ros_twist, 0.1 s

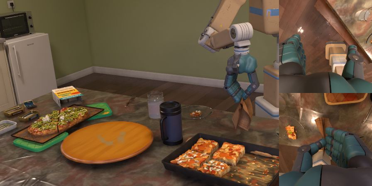R 466 -433 173, 0 1 -100, -59 -81 -1, 0, tips 0 -9 177, 43 11 182, 14 11 182, -14 11 182, -43 11 182. L 653 241 287, 0 0 -100, 0 -100 0, 156, tips 0 97 180, 43 -93 183, 14 -93 183, -14 -93 183, -43 -93 183. Camera 1952 -1021 728, -95 10 -31, 13 99 -9

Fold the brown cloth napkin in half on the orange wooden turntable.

right_twist: {linear: {x: 0.000, y: 0.000, z: 0.000}, angular: {x: 0.00, y: 0.00, z: 0.00}}
right_gripper: {position: 0.000}
right_thumb: {thumb_x: 0.000, thumb_y: 0.000, thumb_z: 0.000}
right_index: {index_x: 0.000, index_y: 0.000, index_z: 0.000}
right_middle: {middle_x: 0.000, middle_y: 0.000, middle_z: 0.000}
right_ring: {ring_x: 0.000, ring_y: 0.000, ring_z: 0.000}
right_little: {little_x: 0.000, little_y: 0.000, little_z: 0.000}
left_twist: {linear: {x: 0.000, y: 0.000, z: 0.000}, angular: {x: 0.00, y: 0.00, z: 0.00}}
left_gripper: {position: 0.156}
left_thumb: {thumb_x: 0.000, thumb_y: 0.000, thumb_z: 0.000}
left_index: {index_x: 0.000, index_y: 0.000, index_z: 0.000}
left_middle: {middle_x: 0.000, middle_y: 0.000, middle_z: 0.000}
left_ring: {ring_x: 0.000, ring_y: 0.000, ring_z: 0.000}
left_little: {little_x: 0.000, little_y: 0.000, little_z: 0.000}
